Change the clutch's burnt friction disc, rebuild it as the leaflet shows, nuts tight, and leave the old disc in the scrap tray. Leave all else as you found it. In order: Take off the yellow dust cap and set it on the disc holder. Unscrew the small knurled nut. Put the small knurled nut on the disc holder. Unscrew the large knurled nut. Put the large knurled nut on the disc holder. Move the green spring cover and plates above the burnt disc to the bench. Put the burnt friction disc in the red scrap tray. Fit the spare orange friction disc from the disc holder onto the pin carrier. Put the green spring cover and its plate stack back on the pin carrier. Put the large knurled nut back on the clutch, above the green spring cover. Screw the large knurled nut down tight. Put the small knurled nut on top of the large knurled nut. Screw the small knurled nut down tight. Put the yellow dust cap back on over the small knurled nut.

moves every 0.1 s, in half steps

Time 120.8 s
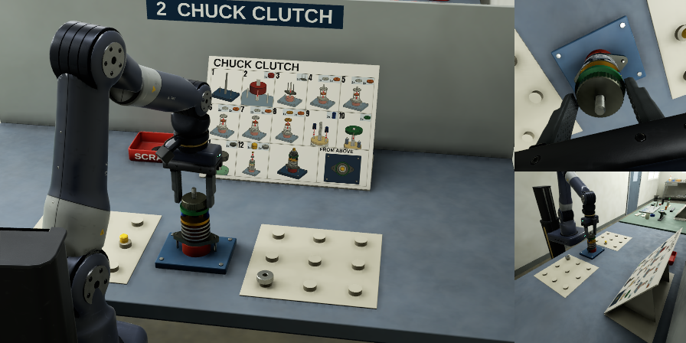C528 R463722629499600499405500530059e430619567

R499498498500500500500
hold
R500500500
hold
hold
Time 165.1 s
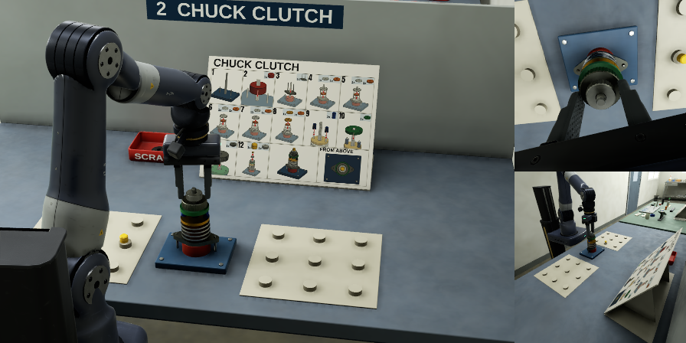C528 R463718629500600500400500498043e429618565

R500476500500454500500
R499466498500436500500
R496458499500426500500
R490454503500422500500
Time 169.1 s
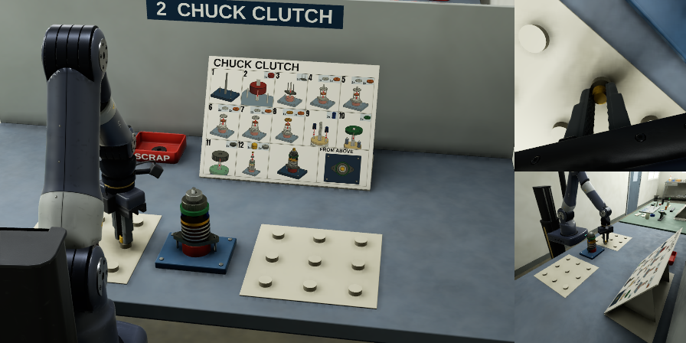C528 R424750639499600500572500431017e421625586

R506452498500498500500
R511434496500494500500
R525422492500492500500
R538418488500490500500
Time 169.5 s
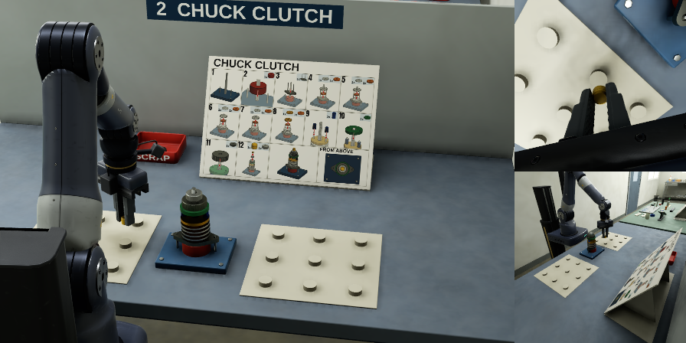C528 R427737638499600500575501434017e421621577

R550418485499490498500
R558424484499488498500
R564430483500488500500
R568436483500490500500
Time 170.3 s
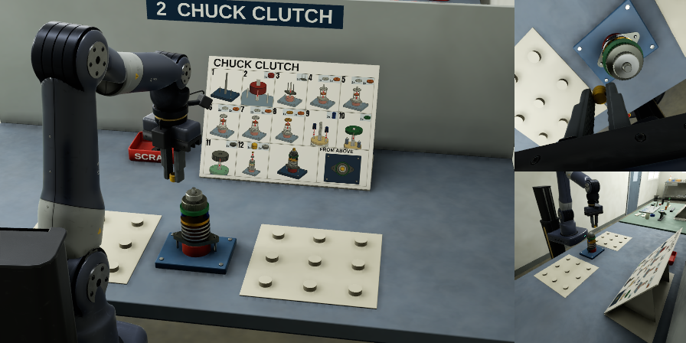C528 R455709631499600500585501448017e425616561

R552502486500492500500
R529520493500494500500
R513522496
R504516499
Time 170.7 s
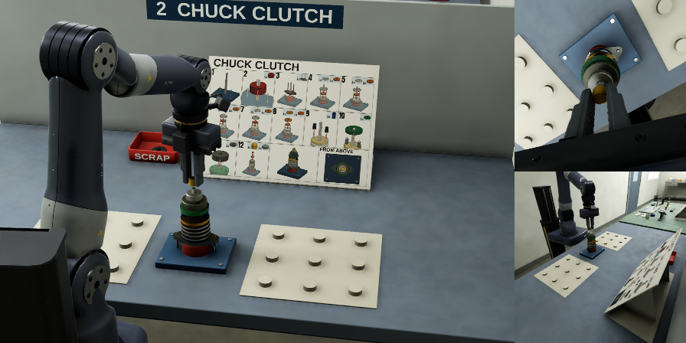C528 R463711629499600500588501452017e427617562

R500512500
R499510498
R499506498
R500504500
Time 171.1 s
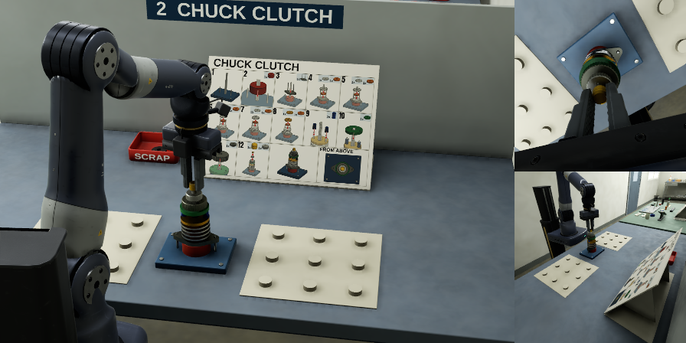C528 R463713629499600500587501452017e428617563

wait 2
R499500498
hold
R500500500
R500504500
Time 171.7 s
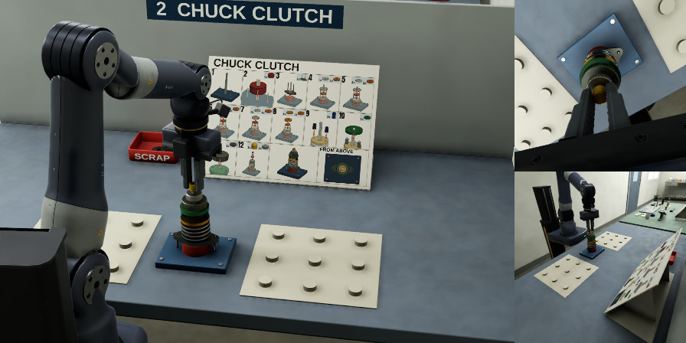C528 R463714629499600500587501451017e428617563

R502508499
R501510498
R499510498
R499512498
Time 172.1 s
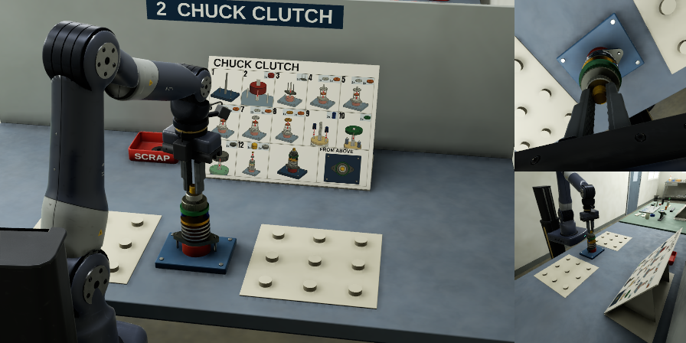C528 R463715629499600500587501451017e428617564

R499512498
R499508498
R499502498
R499498498
R499496498
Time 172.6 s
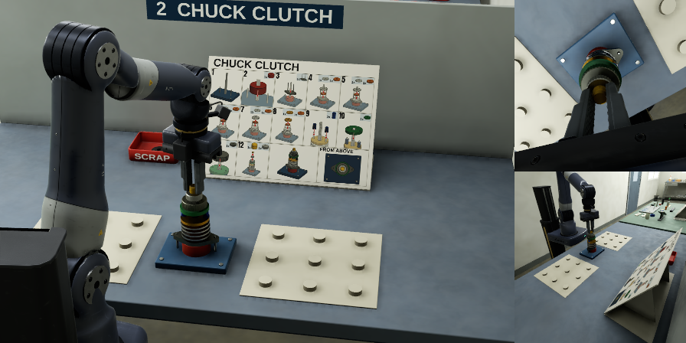C528 R463715629499600500587501451017e428618564

R499494498
hold
hold
R499494498500500500517
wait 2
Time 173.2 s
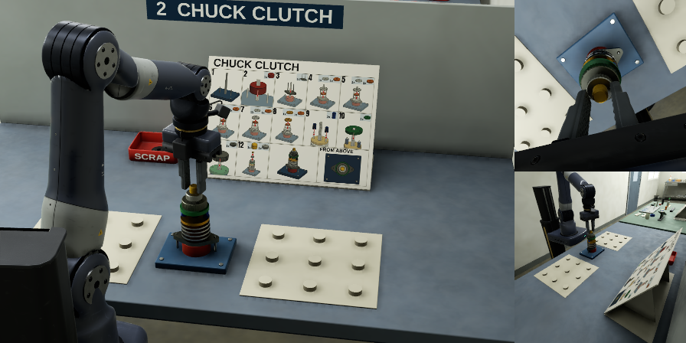C528 R463714629499600500587500451031e428617563

hold
R502496499
R502484499
R500470500
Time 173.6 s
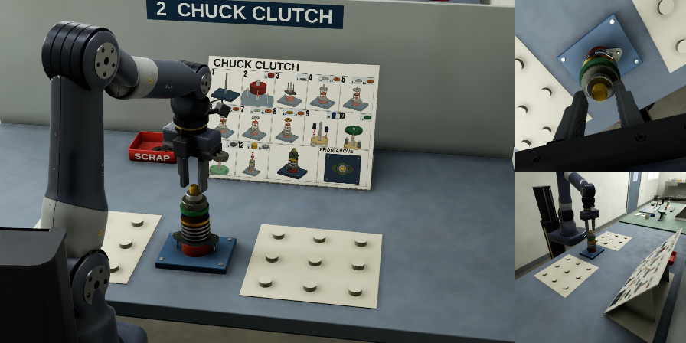C528 R463713629499600500587500451034e428617563

R499458498
R498444494
R495426489
R487422477500500500540
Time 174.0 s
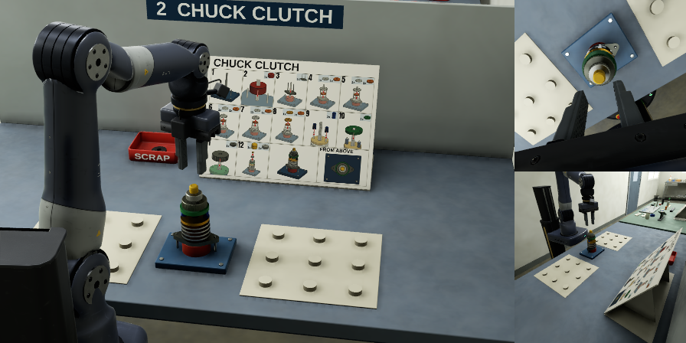C528 R463700628499600500587501451034e425616558

R477426459500500500540
R476440455500500500540
R482458468500500500537
R491476484
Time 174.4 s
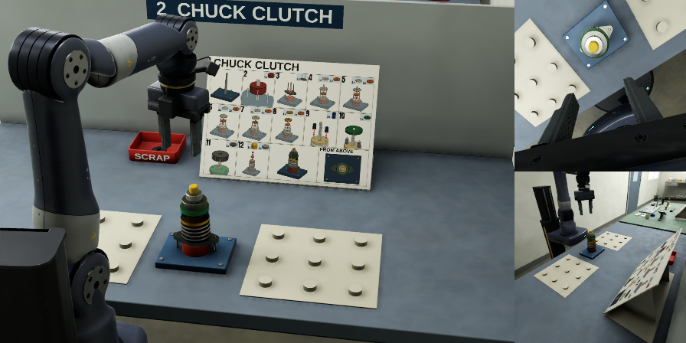C528 R459688621500600500587500452057e419615547

hold
R499498498
hold
hold
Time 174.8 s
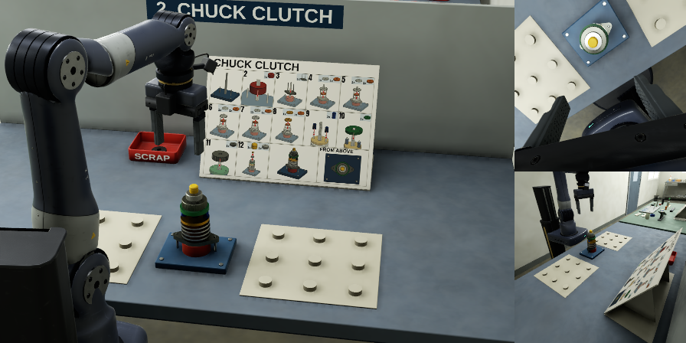C528 R458686619500600500587500452080e419615546

hold
hold
hold
hold
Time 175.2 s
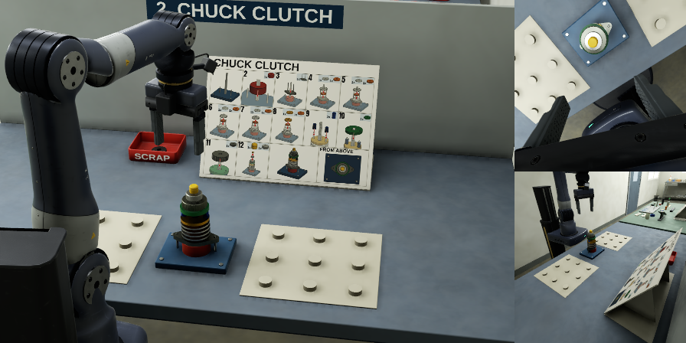C528 R458686619500600500587500452080e419615546

hold
hold
hold
hold
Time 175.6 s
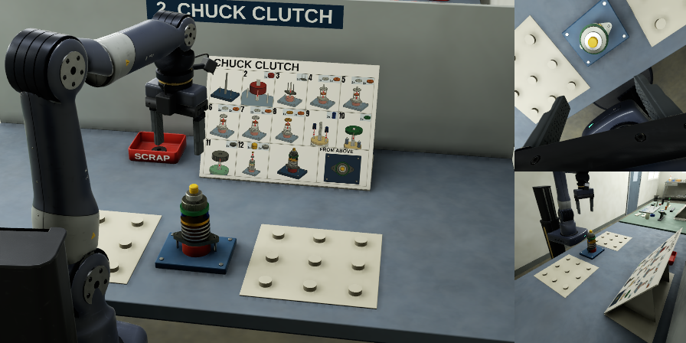C528 R458686619500600500587500452080e419615546

done
